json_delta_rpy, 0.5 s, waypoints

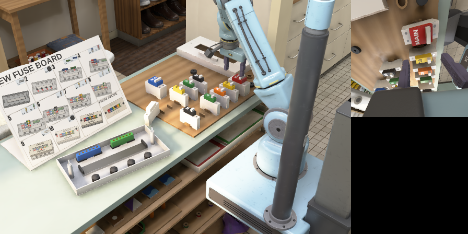R 440 -208 118, 0 0 -100, -100 0 0, 60. Base. Camera -423 960 948, 56 -58 -59, -72 -69 -1

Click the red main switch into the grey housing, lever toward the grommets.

{"arm": {"position": {"x": -5.5, "y": -34.5, "z": -0.4}, "rotation": {"roll": -0.2, "pitch": -0.4, "yaw": 0.7}}, "base": {"forward": 0.0, "left": 0.1, "turn_left": 0.0}}
